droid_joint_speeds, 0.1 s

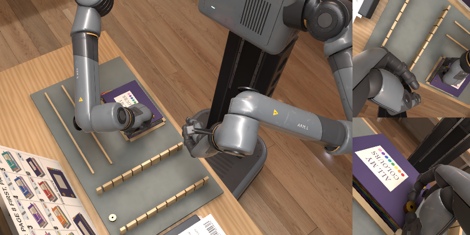R joints 59 39 -80 71 -77 94 43, 425 -104 46, -3 0 -100, -100 3 3, 6, tips 16 30 107, 25 59 109, 6 45 64, -14 42 57. L joints 30 57 -23 125 99 -91 111, 432 85 257, -50 -79 -36, -34 -20 92, 5, tips 17 -36 124, 24 -58 124, 6 -58 124, -14 -58 121. Torso joints 730. Camera 903 356 1091, -47 -31 -83, -63 78 6

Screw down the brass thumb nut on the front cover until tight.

[-0.15, 0.16, 0.13, 0.09, 0.17, -0.26, 0.48, 1.00, 0.000, 0.000, 0.000, 0.000, 0.000, 0.000, 0.000, 0.000, 0.000, 0.000, 0.000, 0.000, 0.00, 0.00, 0.00, 0.00, 0.00, 0.00, 0.01, 0.94, 0.000, 0.000, 0.000, 0.000, 0.000, 0.000, 0.000, 0.000, 0.000, 0.000, 0.000, 0.000, 0.000]
